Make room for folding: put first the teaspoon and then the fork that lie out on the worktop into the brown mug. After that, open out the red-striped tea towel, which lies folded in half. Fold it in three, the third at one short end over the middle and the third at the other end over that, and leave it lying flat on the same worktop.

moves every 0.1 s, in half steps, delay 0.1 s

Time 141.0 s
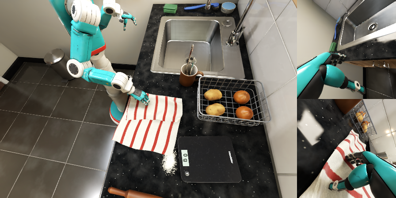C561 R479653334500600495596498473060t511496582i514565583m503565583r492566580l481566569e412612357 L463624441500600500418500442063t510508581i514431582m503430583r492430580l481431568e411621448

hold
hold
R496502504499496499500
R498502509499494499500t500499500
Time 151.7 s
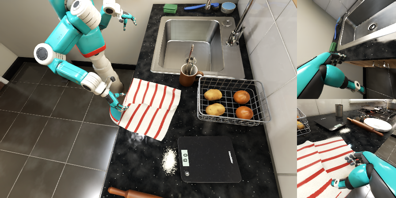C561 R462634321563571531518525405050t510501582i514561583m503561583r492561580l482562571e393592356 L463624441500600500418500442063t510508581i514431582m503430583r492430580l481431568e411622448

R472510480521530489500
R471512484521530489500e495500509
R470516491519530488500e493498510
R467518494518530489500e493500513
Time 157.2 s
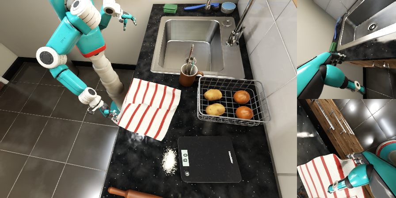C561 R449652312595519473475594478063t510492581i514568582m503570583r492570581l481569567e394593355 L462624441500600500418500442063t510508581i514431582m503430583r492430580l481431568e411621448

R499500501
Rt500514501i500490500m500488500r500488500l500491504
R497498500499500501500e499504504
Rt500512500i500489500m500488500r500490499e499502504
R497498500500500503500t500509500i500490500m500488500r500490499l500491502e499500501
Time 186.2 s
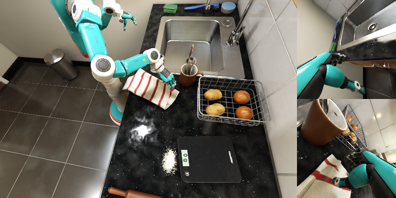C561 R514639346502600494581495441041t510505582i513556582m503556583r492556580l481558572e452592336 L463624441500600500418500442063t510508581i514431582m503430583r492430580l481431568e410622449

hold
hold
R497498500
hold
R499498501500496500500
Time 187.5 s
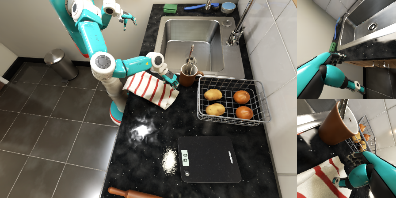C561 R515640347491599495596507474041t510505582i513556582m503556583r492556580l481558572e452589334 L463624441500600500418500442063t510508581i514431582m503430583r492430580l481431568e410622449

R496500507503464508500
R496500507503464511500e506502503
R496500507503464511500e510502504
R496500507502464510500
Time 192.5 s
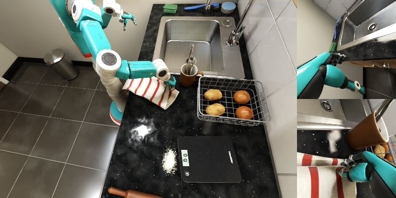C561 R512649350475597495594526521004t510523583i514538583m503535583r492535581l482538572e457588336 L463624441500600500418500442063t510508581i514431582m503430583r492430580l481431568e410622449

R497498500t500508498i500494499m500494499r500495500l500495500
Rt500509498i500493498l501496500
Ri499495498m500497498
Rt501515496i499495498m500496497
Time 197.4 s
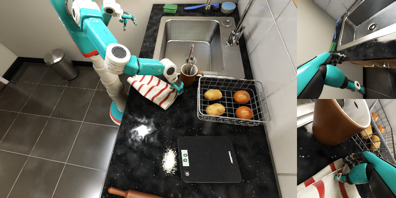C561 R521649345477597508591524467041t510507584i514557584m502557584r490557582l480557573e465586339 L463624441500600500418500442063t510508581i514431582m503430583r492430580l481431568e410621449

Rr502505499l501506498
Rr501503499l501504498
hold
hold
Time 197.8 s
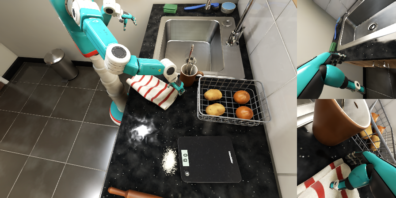C561 R521649345477597508591524467057t510497582i514564582m503564583r492564580l482562571e465586339 L463624441500600500418500442063t510508581i514431582m503430583r492430580l481431568e410621449

hold
hold
R497496500
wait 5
R497494500
R499492499
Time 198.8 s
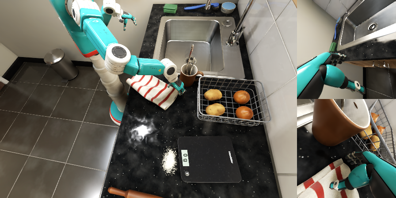C561 R522648345477597508591524467057t510497582i514564582m503564583r492564580l482562571e465586339 L463624441500600500418500442063t510508581i514431582m503430583r492430580l481431568e410621449

R500486497
R501480496
R500470494
R498458496
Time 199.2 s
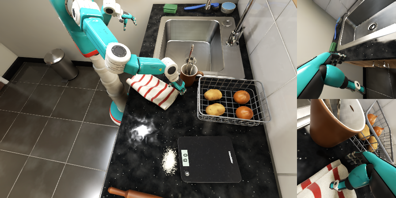C561 R523645344477597508591524467057t510497582i514564582m503564583r492564580l482562571e465584339 L463624441500600500418500442063t510508581i514431582m503430583r492430580l481431568e410621449

R497458497
R496466499
R494478500
R494488500
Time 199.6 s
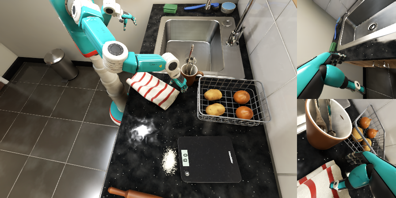C561 R523638343477597508591524467057t510497582i514564582m503564583r492564580l482562571e464582337 L463624441500600500418500442063t510508581i514431582m503430583r492430580l481431568e410621449

hold
hold
R480498504498502496500t500495499i500504500m500506500r500506500l499506497
R461496504495504493500i500505500
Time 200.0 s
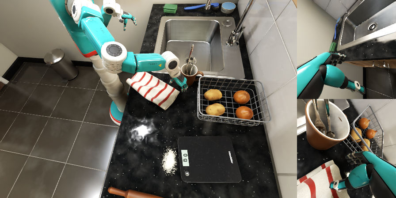C561 R523638343477597508591524467057t510497582i514564582m503564583r492564580l482562571e462583337 L463624441500600500418500442063t510508581i514431582m503430583r492430580l481431568e410621449

R434494507492506488500
R413494512489508485500e405554486
R402498518488508484500l500502499e394562500
R401504525489508485500e394560514
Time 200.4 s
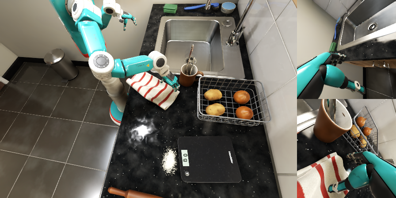C561 R509637345487599503591513462063t510493581i514569582m503569583r492570580l481567568e443593334 L463624441500600500418500442063t510508581i514431582m503430583r492430580l481431568e410622449

R401508531491506486500e394552527
R401510531491506486500e393544540
R406516528492506488500e395534553
R418522525494504492500e406520555
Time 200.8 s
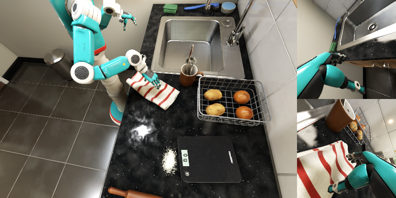C561 R489639350497600496590501457063t510493581i514569582m503569583r492570580l482569568e420602341 L463624441500600500418500442063t510508581i514431582m503430583r492430580l481431568e411622449

R437530518e434508542
R457536512499502499500e461496521
R476536505
R489530500
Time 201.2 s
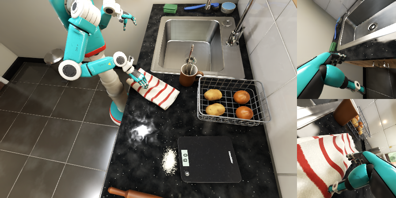C561 R477646353500600494589497455063t510493581i514569582m503569583r492570580l482569568e410603347 L463624441500600500418500442063t510508581i514431582m503430583r492430580l481431568e410621448

R494526500
R496524502
R499518501
R499512499
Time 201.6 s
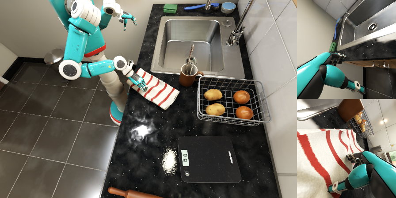C561 R476651353500600494589497455063t510492581i514569582m503569583r492570580l482569568e409604349 L463624441500600500418500442063t510508581i514431582m503430583r492430580l481431568e410621448

R499508499
R500504497
R507502493
R512500487
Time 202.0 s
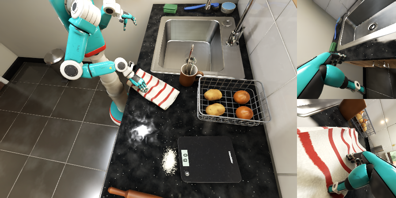C561 R477653353500600494589497455063t510492581i514569582m503569583r492570580l482569568e410605349 L463624441500600500418500442063t510508581i514431582m503430583r492430580l481431568e410621448

R516498482
R518500481
R518500481t500501500
R518498481
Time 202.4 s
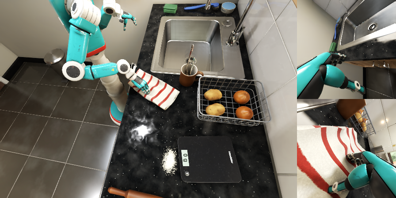C561 R480653350500600494589497455063t510492581i514569582m503569583r492570580l482569568e413605347 L463624441500600500418500442063t510508581i514431582m503430583r492430580l481431568e410621448

R518498481t500502500
R518498481t500503500
R514498485
R509498490t500503501
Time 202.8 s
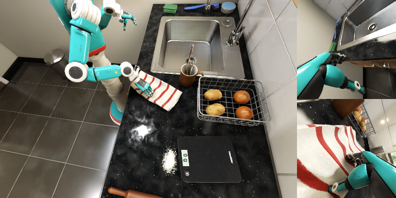C561 R485653345500600494589497455063t510494581i514569582m503569583r492570580l482569568e418605345 L463624441500600500418500442063t510508581i514431582m503430583r492430580l481431568e410621448

R504494493
R500490497
R497484500t500499501
R499478501t500497500
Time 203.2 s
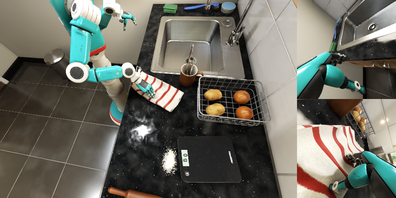C561 R486652344500600494589497455063t510495581i514569582m503569583r492570580l482569568e419604344 L463624441500600500418500442063t510508581i514431582m503430583r492430580l481431568e410621448

R499470501
R497462500
R497452500e493498499
R497446500e494502503
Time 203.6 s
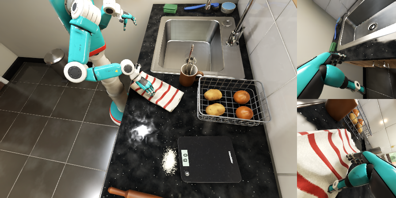C561 R486645344500600494589497455063t510492581i514569582m503569583r492570580l482569568e418602342 L463624441500600500418500442063t510508581i514431582m503430583r492430580l481431568e410621448

R496454502e497500500
R496466502e500498500
hold
R497494500
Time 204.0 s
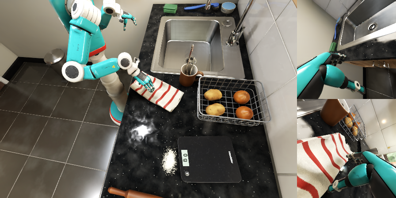C561 R486637344500600494589497455063t510492581i514569582m503569583r492570580l482569568e417602343 L463623441500600500418500442063t510508581i514431582m503430583r492430580l481431568e410621448

hold
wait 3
R500498500
hold
hold
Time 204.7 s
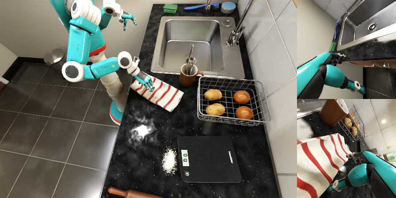C561 R487636344500600494589497455063t510492581i514569582m503569583r492570580l482569568e417602343 L463624441500600500418500442063t510508581i514431582m503430583r492430580l481431568e410621448

hold
R490502507
R479504516
R467510527
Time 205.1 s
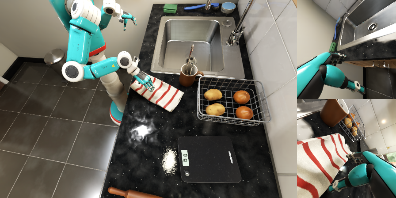C561 R485637346500600494589497455063t510492581i514569582m503569583r492570580l482569568e416603344 L463624441500600500418500442063t510508581i514431582m503430583r492430580l481431568e410621448

R460516531
R463524526
R471532517
R482534508
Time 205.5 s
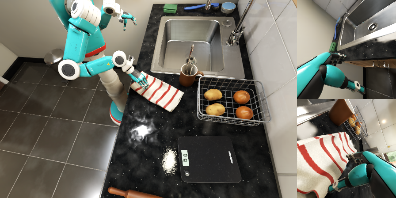C561 R478642351500600494589497455063t510492581i514569582m503569583r492570580l482569568e409604349 L463624441500600500418500442063t510508581i514431582m503430583r492430580l481431568e410621448

R489532503
R492528500
R492526500
R494524500
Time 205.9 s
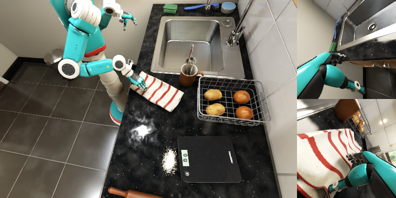C561 R477648351500600494589497455063t510492581i514569582m503569583r492570580l482569568e408606352 L463624441500600500418500442063t510508581i514431582m503430583r492430580l481431568e410621448

R496520502
R496516502
R497514500
hold
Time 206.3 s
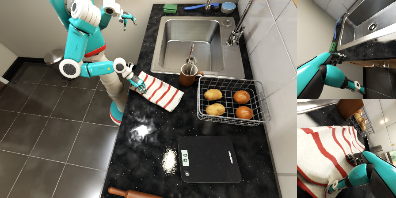C561 R476652351500600494589497455063t510492581i514569582m503569583r492570580l482569568e408607353 L463624441500600500418500442063t510508581i514431582m503430583r492430580l481431568e410621448

R500504497
R504502496
R510502493
R514500488t499503501
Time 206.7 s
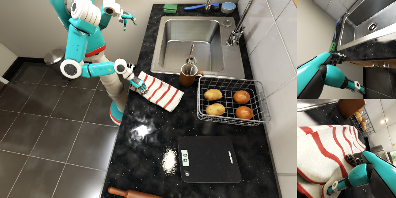C561 R478653350500600494589497455063t510489580i514569582m503569583r492570580l482569568e409607353 L463624441500600500418500442063t510508581i514431582m503430583r492430580l481431568e410621448

R515500487t499505502
R516500485
R518500487t500506502
R518500487
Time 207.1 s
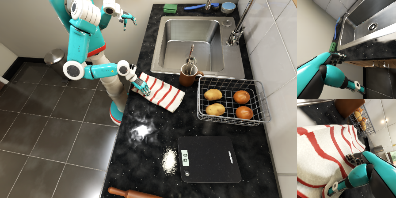C561 R481653348500600494589498455063t509490580i514569582m503569583r492570580l482569568e412608351 L463624441500600500418500442063t510508581i514431582m503430583r492430580l481431568e410621448

R516500488t501507502
R512500490
R508498491t501507502
R504496496
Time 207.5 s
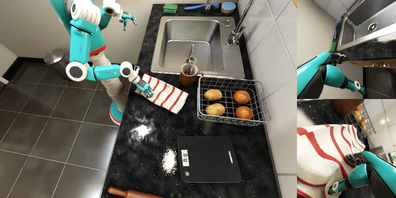C561 R484653345500600494589498455063t509492581i514569582m503569583r492570580l482569568e416608349 L463624441500600500418500442063t510508581i514431582m503430583r492430580l481431568e410621448

R501492499t502506502
R500488500
R497482500
R496480502t500498500
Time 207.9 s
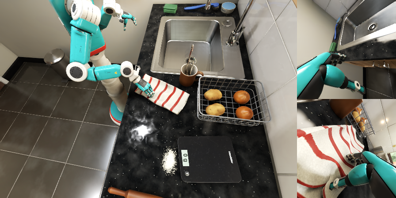C561 R485651345500600494589497455062t511497583i514569582m503569583r492570580l482569568e416607348 L463624441500600500418500442063t510508581i514431582m503430583r492430580l481431568e410621448

R496480502t499496499
R497476500t499496499
R499470499e502486483
R497458500
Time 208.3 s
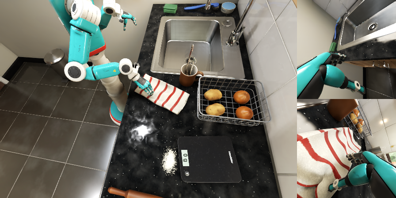C561 R485646345500600494589497455063t510493582i514569582m503569583r492570580l482569568e416605346 L463624441500600500418500442063t510508581i514431582m503430583r492430580l481431568e410621448

R497450500t500499500
R497456503
R497468503e501498499
hold
